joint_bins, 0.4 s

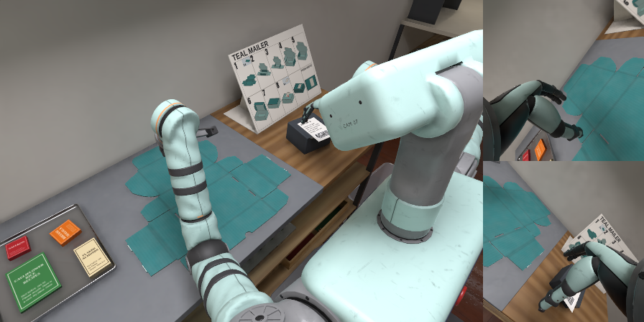R joints 9 90 19 142 105 -97 85, 369 -312 1048, 0 0 -100, 100 0 0, 81, tips 13 -10 103, 18 89 104, 3 89 105. L joints 61 -7 0 102 61 -155 73, 546 58 1048, 0 1 -100, -98 18 0, 58, tips 13 -4 105, 18 -74 106, 3 -76 105. Torso joints 235. Base. Camera 20 331 1575, 52 -51 -68, -70 -72 0

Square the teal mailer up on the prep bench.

128 127 128 128 128 128 128 255 128 128 128 128 128 128 128 128 128 99 180 78 139 152 201 97 75 128 117 128 128 140 128 128 140 128 128 128 128 128
